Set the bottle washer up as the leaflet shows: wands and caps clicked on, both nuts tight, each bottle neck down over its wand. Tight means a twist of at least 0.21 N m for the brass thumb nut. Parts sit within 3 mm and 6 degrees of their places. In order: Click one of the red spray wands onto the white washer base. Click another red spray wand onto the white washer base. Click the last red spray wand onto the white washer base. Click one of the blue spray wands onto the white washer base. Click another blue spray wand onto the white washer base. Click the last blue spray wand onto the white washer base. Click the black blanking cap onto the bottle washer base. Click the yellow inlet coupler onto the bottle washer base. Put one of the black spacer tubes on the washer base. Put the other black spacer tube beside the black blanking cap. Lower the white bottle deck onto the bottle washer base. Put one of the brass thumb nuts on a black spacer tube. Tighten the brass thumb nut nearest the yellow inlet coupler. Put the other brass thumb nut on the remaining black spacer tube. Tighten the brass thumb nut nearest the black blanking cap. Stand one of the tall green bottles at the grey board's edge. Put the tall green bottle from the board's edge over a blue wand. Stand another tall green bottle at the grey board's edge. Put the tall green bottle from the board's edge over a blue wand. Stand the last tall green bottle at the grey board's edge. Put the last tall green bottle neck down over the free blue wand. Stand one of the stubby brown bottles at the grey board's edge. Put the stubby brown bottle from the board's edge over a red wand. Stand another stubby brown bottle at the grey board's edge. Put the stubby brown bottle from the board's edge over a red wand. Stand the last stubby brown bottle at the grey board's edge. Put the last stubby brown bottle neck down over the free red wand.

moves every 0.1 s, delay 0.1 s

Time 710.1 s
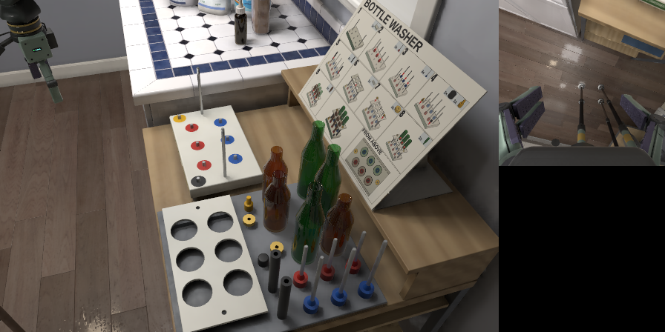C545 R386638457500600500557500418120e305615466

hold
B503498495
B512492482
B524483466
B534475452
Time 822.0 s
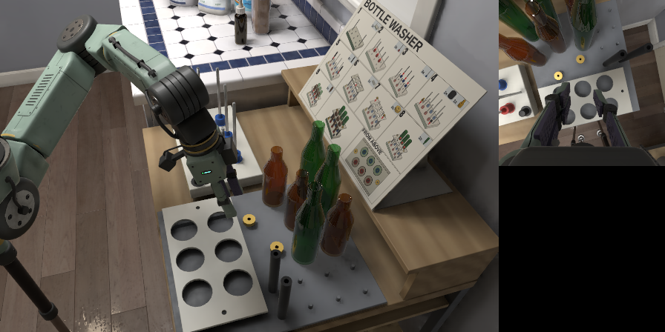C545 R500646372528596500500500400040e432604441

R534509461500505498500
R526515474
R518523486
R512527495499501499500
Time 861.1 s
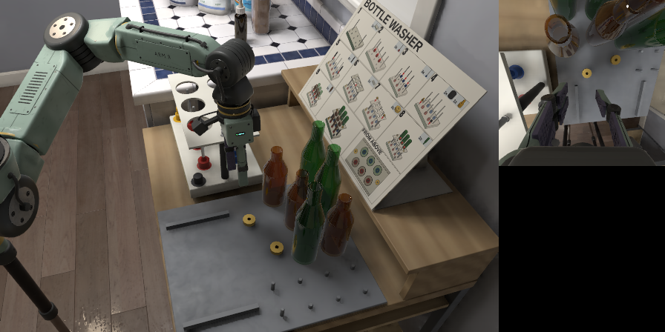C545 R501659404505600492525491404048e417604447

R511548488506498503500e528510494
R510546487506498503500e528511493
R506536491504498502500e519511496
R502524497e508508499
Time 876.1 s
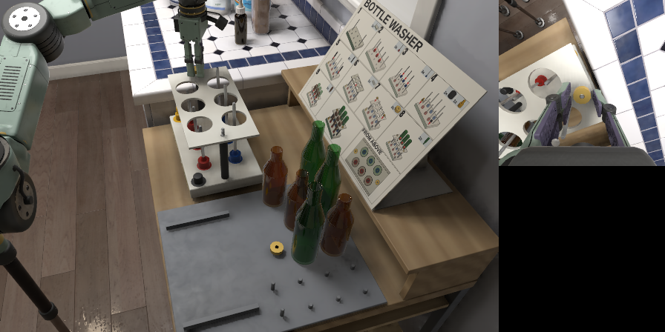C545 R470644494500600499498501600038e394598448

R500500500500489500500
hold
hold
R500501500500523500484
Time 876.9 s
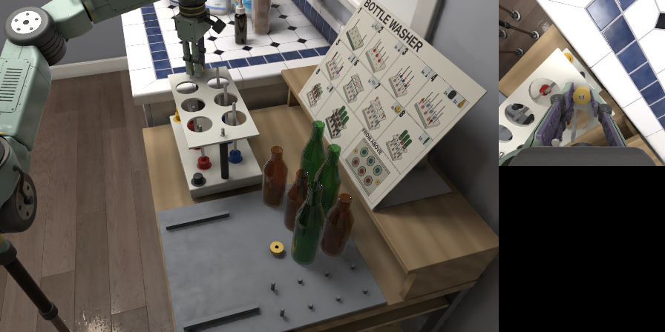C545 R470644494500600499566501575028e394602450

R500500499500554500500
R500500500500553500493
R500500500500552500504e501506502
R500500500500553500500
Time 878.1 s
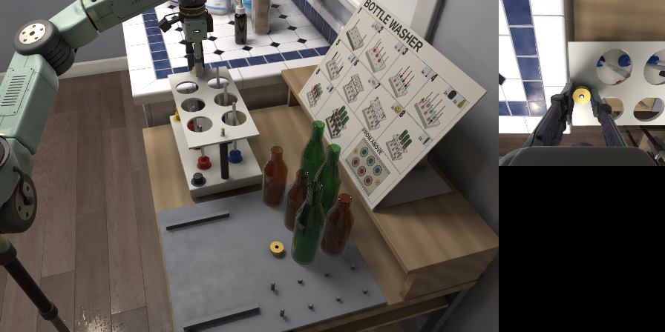C545 R470644494499600500499500400027e394609452

R501500500499552499500e501504501
R501500500500554500500e500496499
R501500500500553500500e499493498
R501500500500553500500
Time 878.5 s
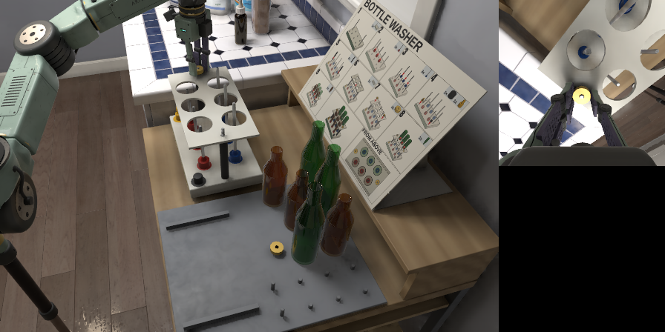C545 R470644494500600500434500425027e394609452

R500500499500553500500e500503501
R500500499499554500500
R500500498499554500500e501503501
R500500498499553500500e499497499
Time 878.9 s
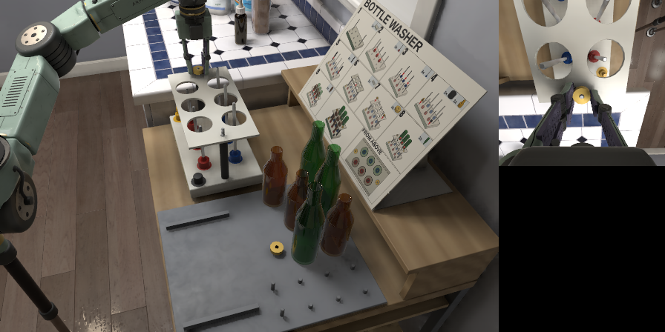C545 R470644494500600500400500496027e395610453

R500500498499553500500e497492497
R500500498499554500500
R499500498499550500500e500503501
R499500498499530500500
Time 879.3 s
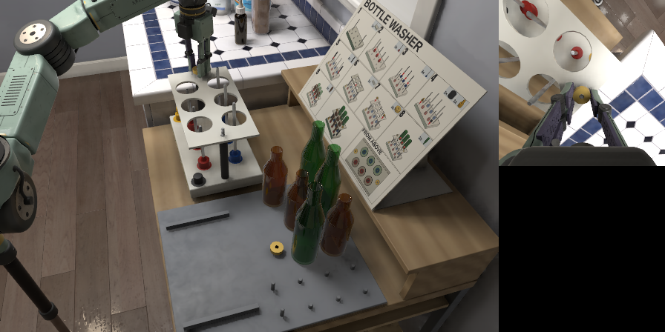C545 R470645494500600500427500568027e394609452

R499500498499510500500
hold
hold
R500500500500500500500
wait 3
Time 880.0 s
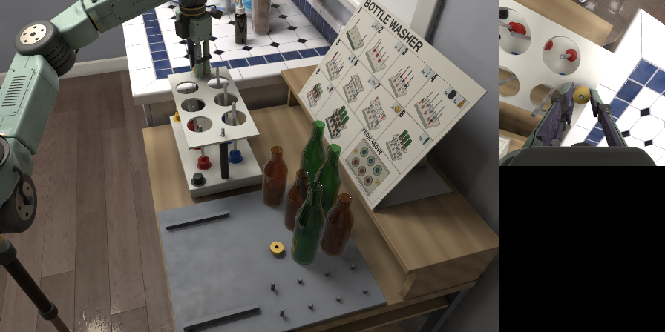C545 R470645494500600500433500575027e395610452

R500500500500500500514
R500500500500500500510
hold
hold
R500500500500491500500
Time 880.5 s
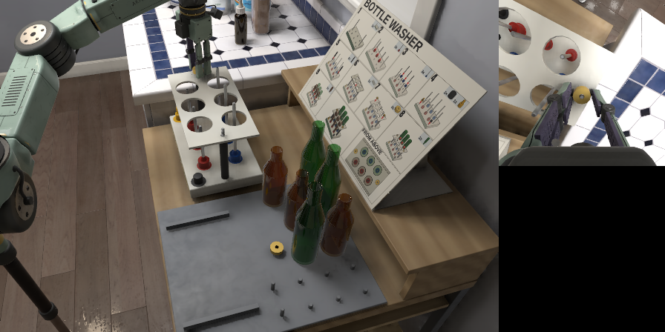C545 R470645494500600500434500575037e395610452

R499500499499471500500
R499500499499454500500e499495499
R500500500500447500500
R500499500501447500500e498494498
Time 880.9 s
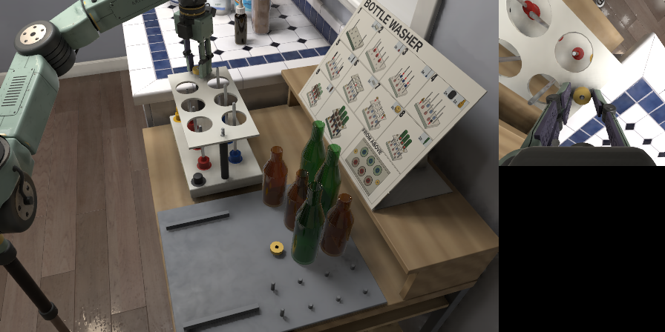C545 R470644494500600500403500523037e394608452

R499500500500448500500
R499500500500447500500e500495499
R500500500500447500500
R501499500500447500500e502492498
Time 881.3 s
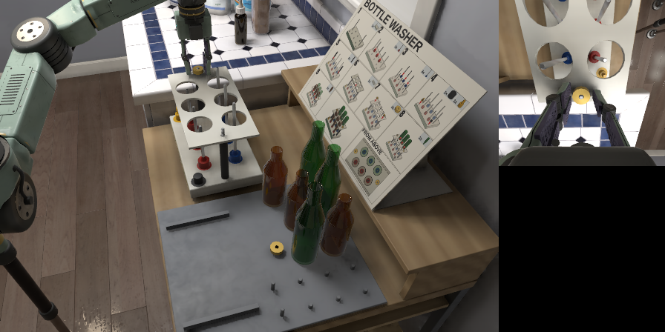C545 R470644494500600500411500454037e394607452

R501500500500448500500
R500500500500446500500e499492497
R500500500500448500500
R500499500500448500500e500493497
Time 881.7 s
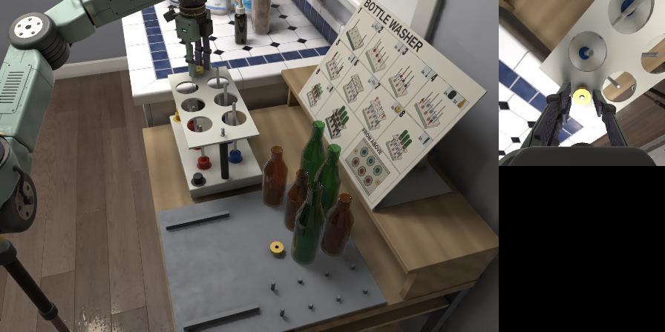C545 R470644494500600500472500404037e394603450

R500500500500448500500
R500500500500447500500e500492497
R501500500500447500500
R501500500500448500500e501492497
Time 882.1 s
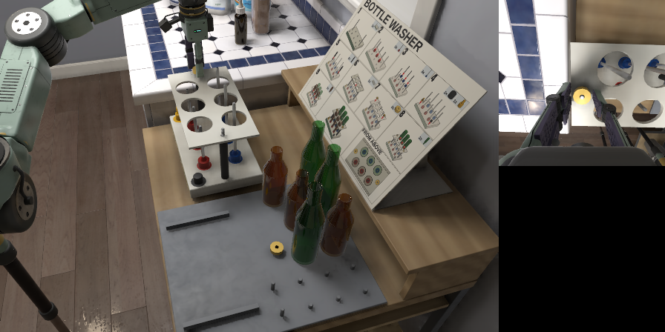C545 R470644494499600500559501419037e394600449

R500500500500448500500
R499500500500448500500
R500501499500448500500e499501500
R500500499500447500500
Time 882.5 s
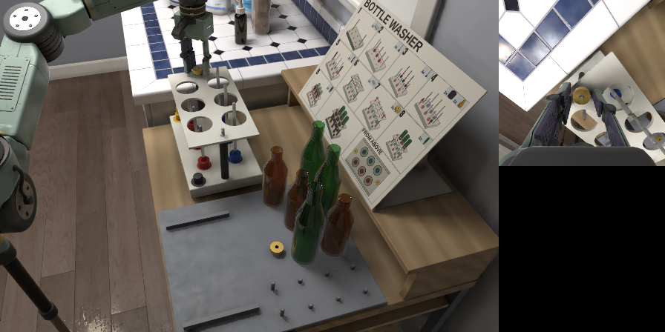C545 R470645494499600500597501476037e394598448

R500500500500447500500
R500500501500448500500e499501500
R500500500500446500500
R500500500500447500500
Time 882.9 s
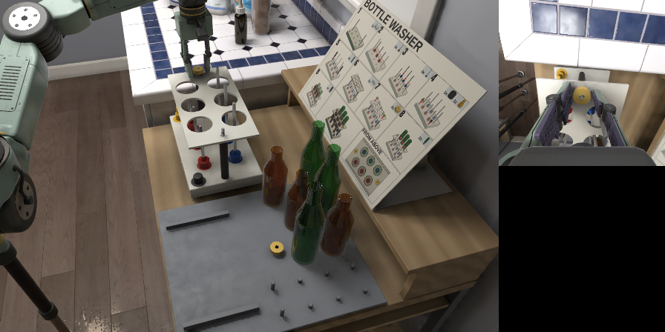C545 R470645494500600499585501553037e394598448

R500499500500447500500e500502501
R500500500500448500500
R500501500500447500500
R500500500500455501500
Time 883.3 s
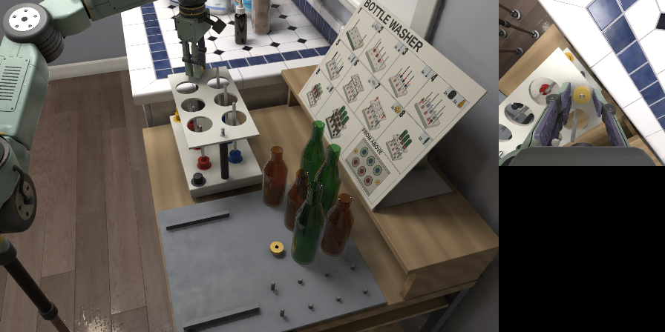C545 R470645494500600499519501598037e394598448

R500499500500476500500
hold
hold
hold
